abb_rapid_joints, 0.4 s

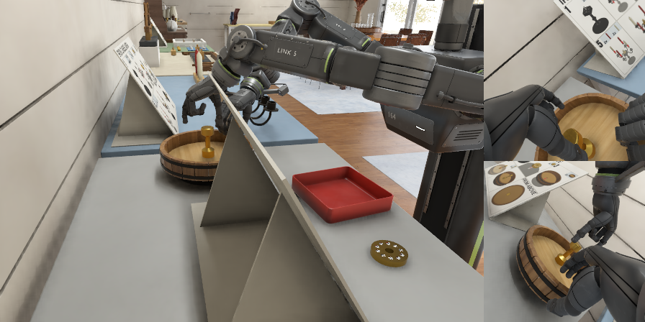R joints -51 146 40 108 49 -12 75, 577 -73 72, 24 20 -95, 74 60 31, 44, tips 13 11 105, 18 67 106, 4 67 105, -11 68 102, -23 70 92. L joints 102 13 -93 64 80 -60 44, 667 -18 125, 1 -12 -99, -97 25 -4, 48, tips 13 3 105, 13 -78 105, 5 -37 63, -8 -34 55, -18 -33 50. Torso joints 540. Base. Camera 758 753 366, -22 -89 -41, -97 23 1
T_ROB_R: MoveAbsJ [-51.4,146.5,40.4,107.8,48.8,-12.0,75.1], vmax, fine, tool0;
T_ROB_R: g_MoveTo 43.7;
T_ROB_R: Set_thumb [12.5,10.9,104.9];
T_ROB_R: Set_index [18.0,67.3,105.7];
T_ROB_R: Set_middle [3.7,67.1,105.4];
T_ROB_R: Set_ring [-10.5,67.6,102.3];
T_ROB_R: Set_little [-23.0,70.0,91.8];
T_ROB_L: MoveAbsJ [102.4,12.9,-92.6,64.4,79.9,-60.5,43.7], vmax, fine, tool0;
T_ROB_L: g_MoveTo 48.3;
T_ROB_L: Set_thumb [12.6,3.4,104.7];
T_ROB_L: Set_index [12.8,-78.4,105.2];
T_ROB_L: Set_middle [5.0,-36.6,62.7];
T_ROB_L: Set_ring [-8.3,-33.8,55.1];
T_ROB_L: Set_little [-17.9,-33.0,49.9];
Set_torso [540.2];
Set_base [0.0,0.0,0.0];

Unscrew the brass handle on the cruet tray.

T_ROB_R: MoveAbsJ [-47.9,146.5,39.6,108.2,58.4,-11.8,67.7], vmax, fine, tool0;
T_ROB_R: g_MoveTo 43.9;
T_ROB_R: Set_thumb [11.9,11.0,104.5];
T_ROB_R: Set_index [18.0,67.7,105.2];
T_ROB_R: Set_middle [3.7,67.7,105.1];
T_ROB_R: Set_ring [-10.5,67.1,102.3];
T_ROB_R: Set_little [-23.0,69.9,91.8];
T_ROB_L: MoveAbsJ [101.7,17.9,-90.4,70.6,78.4,-57.2,54.7], vmax, fine, tool0;
T_ROB_L: g_MoveTo 44.5;
T_ROB_L: Set_thumb [12.7,0.0,104.4];
T_ROB_L: Set_index [12.3,-78.7,105.3];
T_ROB_L: Set_middle [5.0,-36.6,62.2];
T_ROB_L: Set_little [-17.9,-33.2,49.2];
Set_base [-0.1,-0.1,0.0];
